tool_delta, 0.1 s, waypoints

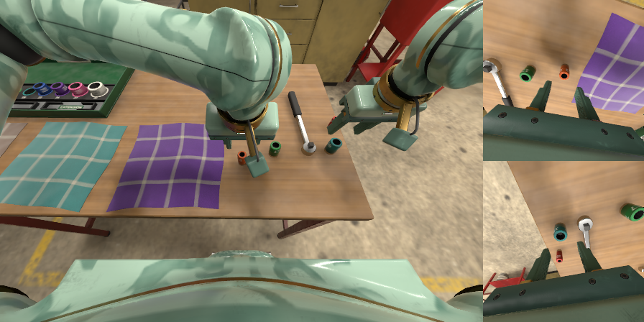R 245 291 254, 0 97 26, -100 0 0, 52. L 1 293 213, 0 97 26, -100 0 0, 46. Base. Head 0 60. Camera 383, 0 87 50, 100 0 0

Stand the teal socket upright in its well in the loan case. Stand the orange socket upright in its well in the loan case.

R510499525500500501500 L507500525499499499500 B500500500 E500498
